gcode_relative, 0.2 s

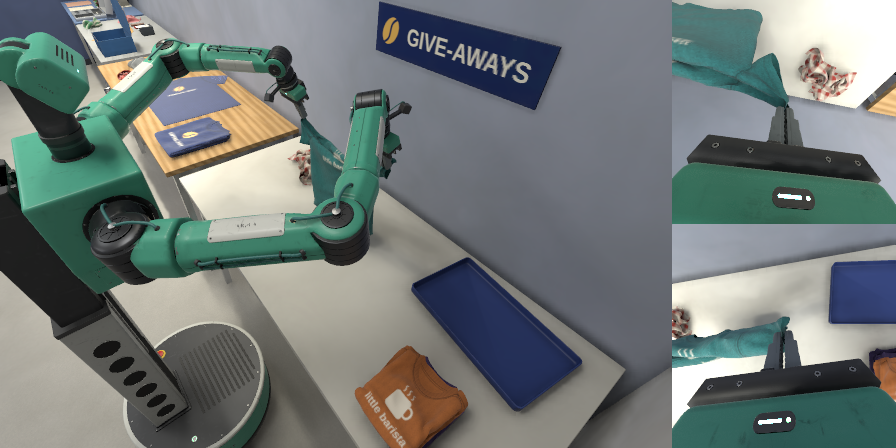R 738 -266 399, 36 0 -93, 1 -100 0, 4. L 728 154 398, 37 1 -93, -2 100 1, 2. Base. Camera 112 -840 950, 44 58 -69, 79 -61 0

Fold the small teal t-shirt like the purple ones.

T1 G91 G1 X33.9 Y-1.9 Z-7.1 A0.1 B-2.3 C0.0 S5.8
T2 G91 G1 X30.6 Y2.4 Z-1.8 A0.2 B-2.3 C0.0 S0.0
